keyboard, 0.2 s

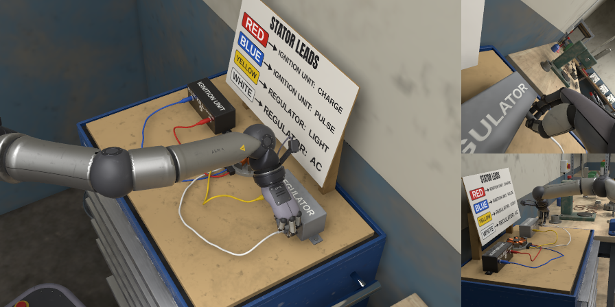R 117 1026 801, 4 100 2, 47 0 -88, 6, tips 13 29 104, 20 47 105, 5 48 105, -9 36 46. Base. Camera 1067, 0 71 70, 100 0 0

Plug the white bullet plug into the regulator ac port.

> d1 w1 x6
